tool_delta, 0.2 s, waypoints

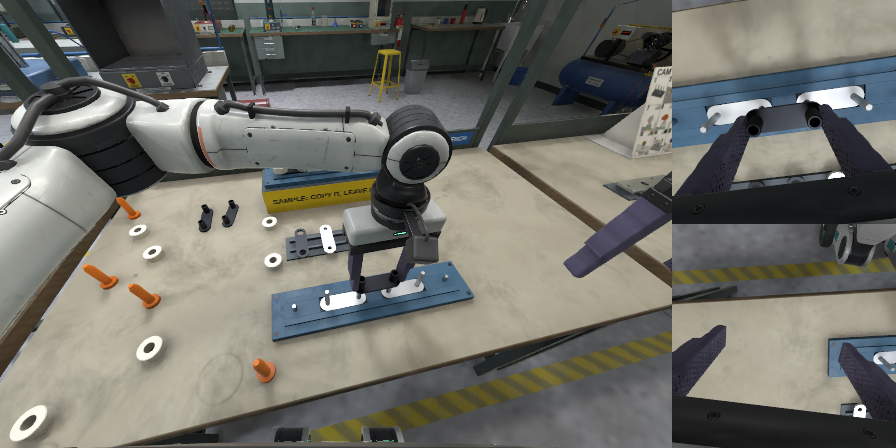R 390 251 164, 0 100 0, -100 0 0, 128. L 77 367 213, 0 100 0, -98 0 -21, 79. Base. Camera 449, 0 72 69, 100 0 0

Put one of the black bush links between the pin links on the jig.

L500500530500500501487 B500500500
